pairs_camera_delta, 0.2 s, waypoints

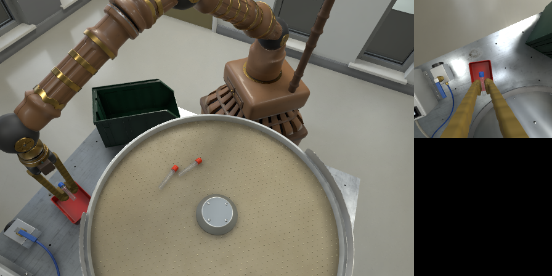R -460 172 900, -5 57 82, 64 -61 47, 11. Camera 990, 6 -58 -81

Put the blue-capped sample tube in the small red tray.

position x=-4 y=+24 z=+32 rotation rx=-0.3 ry=-0.3 rz=+0.2 grip=-3
